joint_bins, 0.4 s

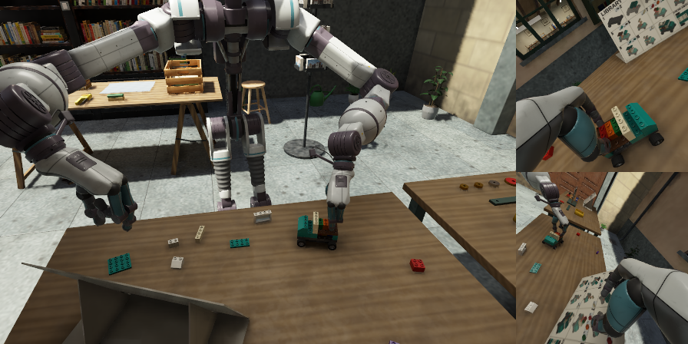R joints 73 55 -61 70 103 -70 -52, 765 -428 318, 0 0 -100, 52 86 0, 26, tips 22 26 153, 22 90 155, 9 54 92. L joints 50 48 -67 102 37 -50 35, 650 162 82, 1 -1 -100, -91 41 -1, 13, tips 22 -35 153, 23 -81 154, 9 -56 78. Torso joints 568. Base. Camera 1313 -267 723, -83 23 -52, 27 96 -1

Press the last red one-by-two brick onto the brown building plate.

128 129 128 129 128 128 128 55 128 128 128 128 128 128 128 128 128 129 129 129 130 129 126 128 0 126 143 134 126 113 134 128 128 128 128 128 128 128
